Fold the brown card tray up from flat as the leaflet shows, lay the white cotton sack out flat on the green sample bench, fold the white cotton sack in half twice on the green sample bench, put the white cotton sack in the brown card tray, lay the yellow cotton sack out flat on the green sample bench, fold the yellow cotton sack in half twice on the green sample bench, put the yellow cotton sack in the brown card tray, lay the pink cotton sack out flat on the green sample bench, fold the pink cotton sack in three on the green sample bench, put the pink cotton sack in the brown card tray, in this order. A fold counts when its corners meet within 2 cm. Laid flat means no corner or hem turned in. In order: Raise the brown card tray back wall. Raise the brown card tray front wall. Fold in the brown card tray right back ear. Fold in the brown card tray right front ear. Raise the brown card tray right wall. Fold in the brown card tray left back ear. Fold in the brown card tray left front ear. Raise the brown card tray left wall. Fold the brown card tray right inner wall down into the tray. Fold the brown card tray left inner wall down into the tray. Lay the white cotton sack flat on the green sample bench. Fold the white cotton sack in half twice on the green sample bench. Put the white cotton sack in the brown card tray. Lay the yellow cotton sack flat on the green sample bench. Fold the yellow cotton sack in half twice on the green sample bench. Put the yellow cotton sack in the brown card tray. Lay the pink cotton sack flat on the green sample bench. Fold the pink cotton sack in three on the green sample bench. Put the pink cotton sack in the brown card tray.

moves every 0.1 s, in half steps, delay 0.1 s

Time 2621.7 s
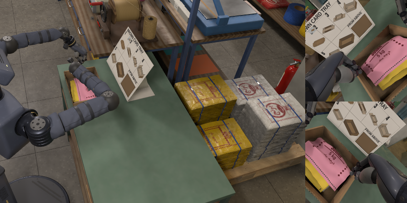C545 R440820584488599499580510559000t516556620i525547624m505541620r490542559l479540554e476763507 L418820639491599492401490486000t516448621i524452624m505452624r490458558l479459553e333765598

Rt503517490i495489494m500496497 Lt503479488i495513494m499511493
Rt504521486i494487493m500493496l500501499 Lt503480489i495512494
Rt503518489i495489494m499496497r500501499 Lt503480488
Rt504522486i494487494m499493496 Lt503479487i496515492
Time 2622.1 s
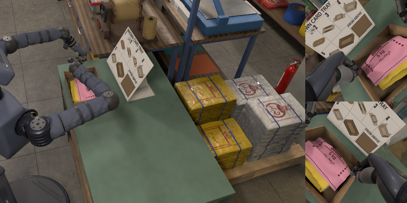C545 R440820584488599499580510559000t515557619i524546623m505541619r490542559l479541553e476763507 L418820639491599492401490486000t516448621i523450625m506453623r489458557l478459552e333765598

Rt503519488i495489495m499494497l500500499 Lt504475484i497518491m499514492
Rt502514492i495492496m500497498 Lt505473482i495518491m499515491
Rt501508495i497492496m500500501l501500500 Lt504475484i494515492m499514491
Rt504514491i497488494m500498498r500500501l501500501 Lt503477486i495514493m499512492
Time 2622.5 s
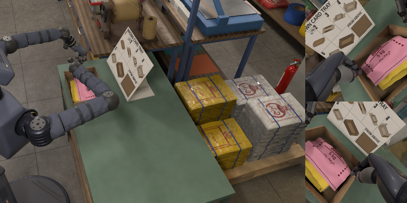C545 R440820584488599499580510559000t514558619i523547624m505540619r490542558l478541552e476763507 L418820639491599492401490486000t516447621i524452625m505453623r489458557l478459552e333765598

Rt505520487i495487493m500494496r499500500
Rt504521486i495486493l500499500 Lt504476485i495515492m499513492
Rt506523484i495484492m499493496r500500499l500500499
Rt505521486i495486493r500500498 Lt504477486m499512493
Rt504517489i496487493m500495497 Li495514493
Rt503512493i496490495m500499499r500501500 Lt503478486
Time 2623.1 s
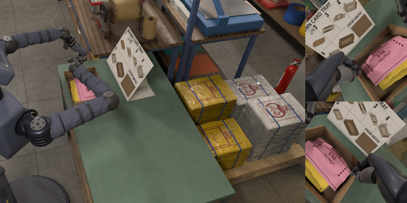C545 R440820584488599499580510559000t515559618i523546624m505539619r490542557l478541552e476763507 L418820639491599492401490486000t516447621i524452624m506454623r489458557l478459552e333765598

Rm500498499r500500501l500500501 Lt503479487
Rt505519488i496486493m499495497
Rt508525482i498482490m499493495r500500499l501500500 Lt503478487
Rt506521486i497485492m499495497l500500499
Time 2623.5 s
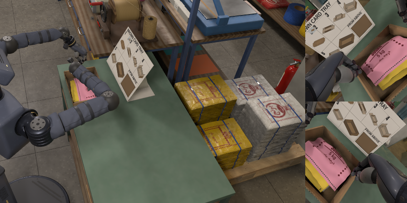C545 R440820584488599499580510559000t514559618i522546624m505539619r490542558l478541553e476763507 L418820639491599492401490486000t516447620i524451625m506454623r489458557l478459552e333765598

Rt503512493i497490495m500498499r500500499 Lt503479487m499511493
Rt503513492 Lt503480488i495514493
Rt502511493i496493496m500498499r500500501l501500501 Lt503479488
Rt503514491i495492496m500497498 Lt503479487
